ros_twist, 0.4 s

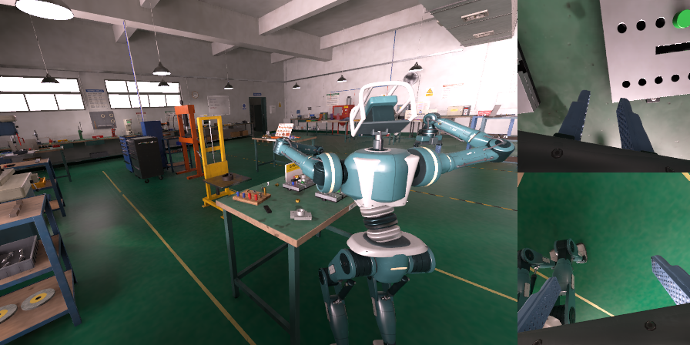R 269 -419 266, 0 0 -100, 0 -100 0, 110. L 466 130 96, 0 0 -100, -94 -33 0, 34. Base. Camera -877 536 568, 96 -2 -27, -4 -100 -6

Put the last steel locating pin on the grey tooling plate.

right_twist: {linear: {x: 0.000, y: 0.000, z: 0.000}, angular: {x: 0.00, y: 0.00, z: 0.00}}
right_gripper: {position: 0.110}
left_twist: {linear: {x: -0.014, y: 0.131, z: 0.004}, angular: {x: 0.00, y: 0.00, z: 0.00}}
left_gripper: {position: 0.034}
cmd_vel: {linear: {x: 0.000, y: 0.000}, angular: {z: 0.000}}
